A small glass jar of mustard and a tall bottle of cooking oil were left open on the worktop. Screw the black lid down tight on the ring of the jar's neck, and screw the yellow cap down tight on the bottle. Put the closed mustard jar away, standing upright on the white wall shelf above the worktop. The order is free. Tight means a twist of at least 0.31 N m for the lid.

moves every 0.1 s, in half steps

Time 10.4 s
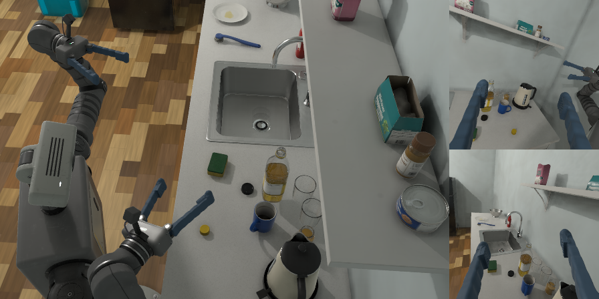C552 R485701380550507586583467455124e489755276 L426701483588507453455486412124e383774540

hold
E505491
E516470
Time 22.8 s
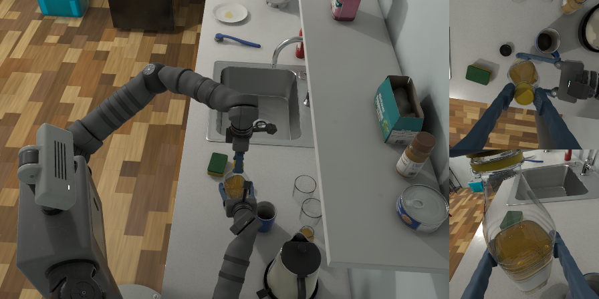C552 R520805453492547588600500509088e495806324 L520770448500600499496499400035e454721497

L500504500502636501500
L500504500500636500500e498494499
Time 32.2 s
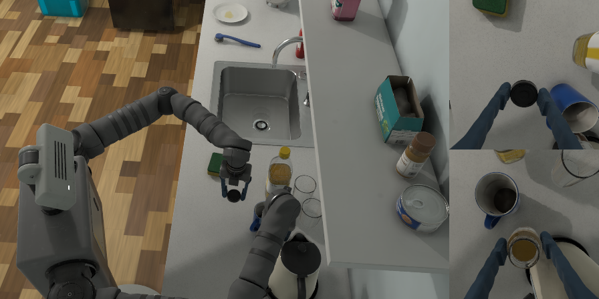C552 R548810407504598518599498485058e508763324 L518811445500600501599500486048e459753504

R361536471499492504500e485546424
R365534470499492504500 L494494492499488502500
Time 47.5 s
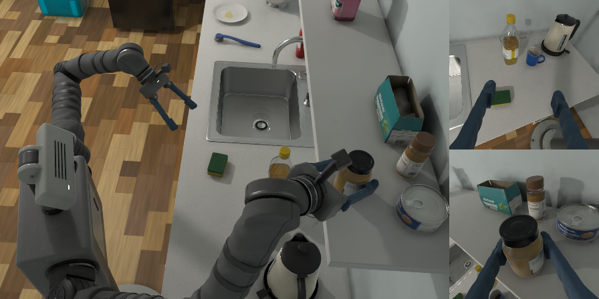C552 R571663365574540554559500419055e489710307 L475756487566564462450500413100e365755539

hold
hold
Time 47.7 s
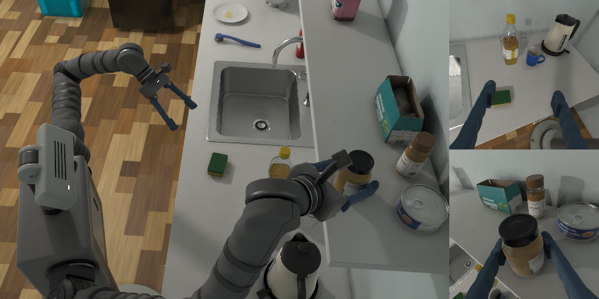C552 R571664365574541554559500419068e489710307 L475756487566564462450500413100e365755539

hold
hold
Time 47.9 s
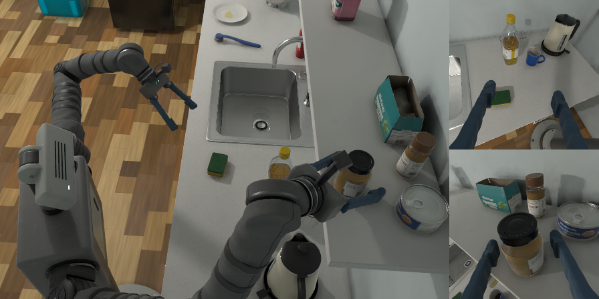C552 R571664365574541554559500419092e490710307 L475756487566564462450500413100e365755539

R489494493
R472486480
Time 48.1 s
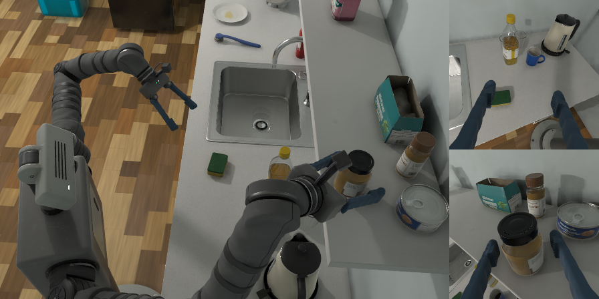C552 R571664364574541554559500419092e489710306 L475756487566564462450500413100e365755539

R450472464
R431462450
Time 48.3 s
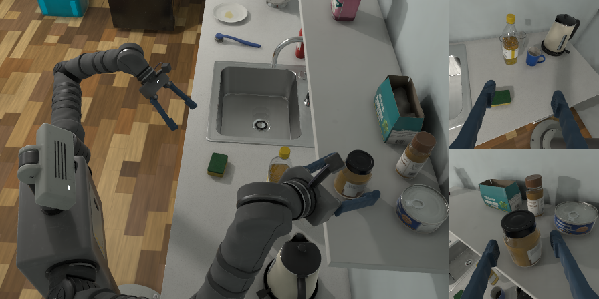C552 R566662361574541554559500419092e488710304 L475756487566564462450500413100e365755539

R420456443
R417454440
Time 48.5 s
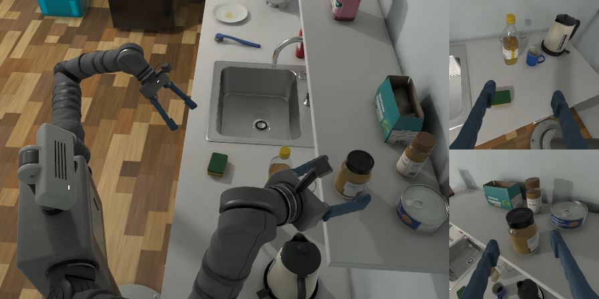C552 R561659358574541554559500419092e485708300 L475756487566564462450500413100e365755539

R422458444500500500500
R434464451
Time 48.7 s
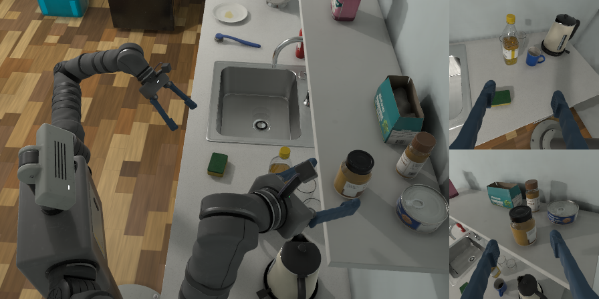C552 R554655352574541554559500419092e482706297 L475756487566564462450500413100e365756539

R453476467
R476486481
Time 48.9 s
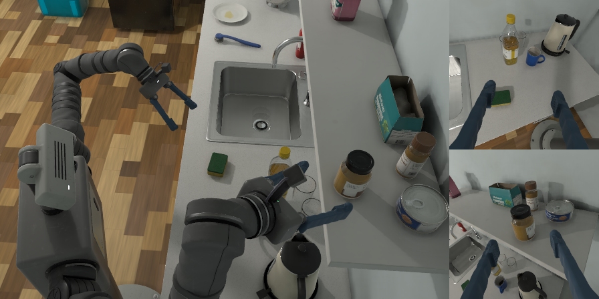C552 R550652349574540554559500419092e479704295 L475756487566564462450500413100e365756539

hold
R498498499
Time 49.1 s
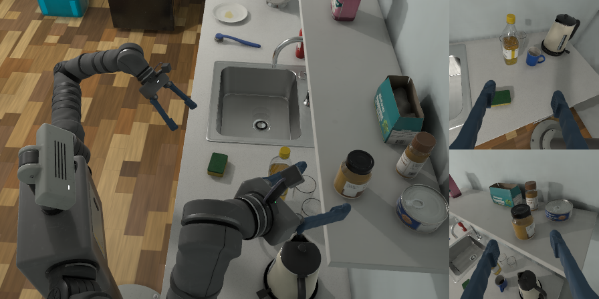C552 R548652348574541554559500419092e478704294 L475756487566564462450500413100e365755539

hold
hold
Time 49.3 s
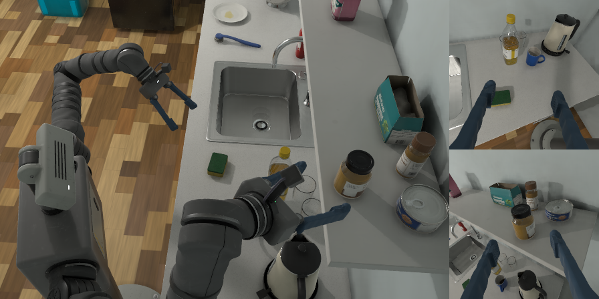C552 R548652348574541554559500419092e478703294 L475756487566564462450500413100e365755539

hold
hold
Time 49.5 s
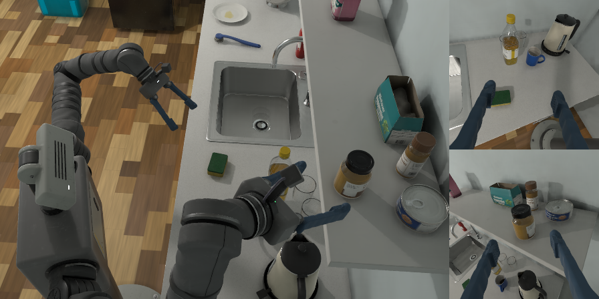C552 R548652348574541554559500419092e478703294 L475756487566564462450500413100e365755539

hold
hold
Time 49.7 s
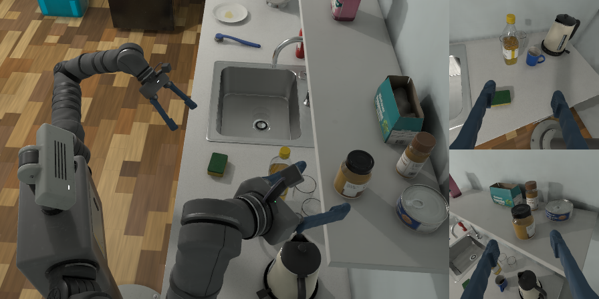C552 R548652348574541554559500419092e478703294 L475756487566564462450500413100e365755539

hold
hold
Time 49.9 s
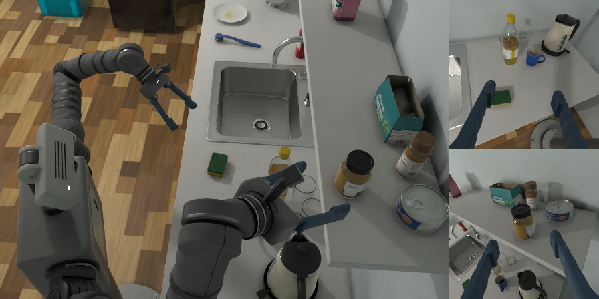C552 R548652348574541554559500419092e478703294 L475756487566564462450500413100e365755539

done
